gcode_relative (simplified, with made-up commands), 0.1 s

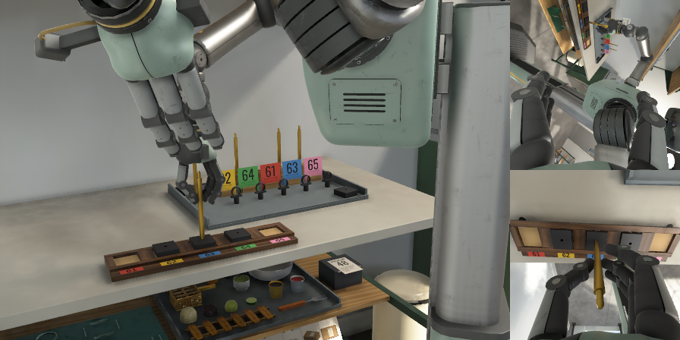R 461 -195 143, 0 0 -100, -66 -75 0, 7, tips 0 -9 145, 23 22 146, 0 16 145, -23 23 146. L 205 367 477, 11 -88 -47, 24 -44 87, 126, tips 0 76 145, 23 -74 147, 0 -74 147, -23 -74 147. Base. Camera -37 876 527, 30 -91 -27, -95 -31 -3

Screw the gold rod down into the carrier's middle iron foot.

T1 G91 G1 X0.5 Y-0.5 Z-0.9 A0.0 B0.0 C-10.8 S0.0
